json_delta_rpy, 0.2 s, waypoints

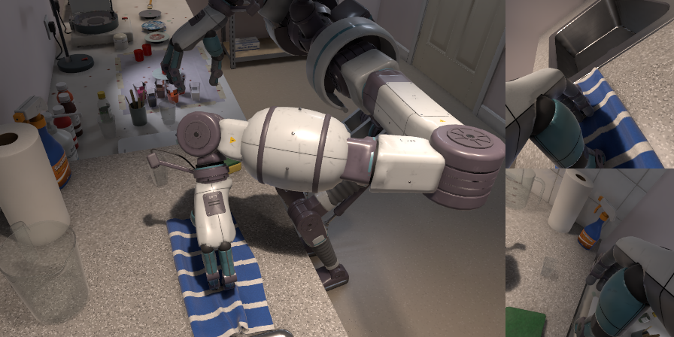R 518 210 355, 0 0 -100, 100 1 0, 58, tips 21 19 153, 30 97 155, 6 97 154. L 570 604 171, 0 1 -100, 2 -100 -1, 58, tips 21 -19 153, 30 -98 155, 6 -98 154. Camera 650 1127 832, -22 -75 -63, -96 28 1

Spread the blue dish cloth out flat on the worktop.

{"right": {"position": {"x": 1.0, "y": 0.9, "z": -0.4}, "rotation": {"roll": 0.0, "pitch": 0.1, "yaw": 0.0}, "grip": 0.48, "thumb": {"thumb_x": 0.1, "thumb_y": -0.3, "thumb_z": 0.0}, "index": {"index_x": 0.0, "index_y": 0.1, "index_z": 0.0}, "middle": {"middle_x": 0.0, "middle_y": 0.1, "middle_z": 0.0}}, "left": {"position": {"x": -0.1, "y": 0.4, "z": -5.3}, "rotation": {"roll": 0.0, "pitch": 0.2, "yaw": 0.0}, "grip": 0.45, "thumb": {"thumb_x": 1.0, "thumb_y": -3.5, "thumb_z": 0.0}, "index": {"index_x": 0.0, "index_y": 4.0, "index_z": -1.0}, "middle": {"middle_x": 0.0, "middle_y": 3.5, "middle_z": 0.0}}}
